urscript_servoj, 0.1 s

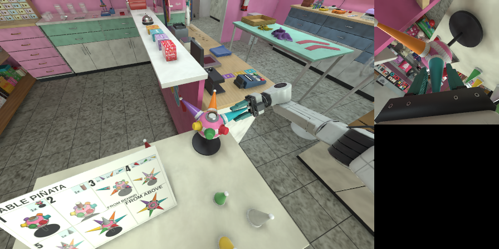R joints 67 63 -94 48 -40 96 5, 808 -173 976, 2 95 -30, -49 -26 -83, 47. Torso joints 485. Base. Head -20 52. Camera 513 169 1399, 58 -21 -79, -34 -94 0
servoj([1.1707, 1.1011, -1.6405, 0.8315, -0.6941, 1.6788, 0.0869])
rq_move(128)
set_torso([0.485])
set_base([0.000, 0.000, 0.0000])
set_head([-0.3481, 0.9060])

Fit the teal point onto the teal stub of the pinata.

servoj([1.1707, 1.1007, -1.6408, 0.8331, -0.6952, 1.6771, 0.0873])
rq_move(114)
set_base([0.000, 0.000, -0.0004])
set_head([-0.3469, 0.9042])
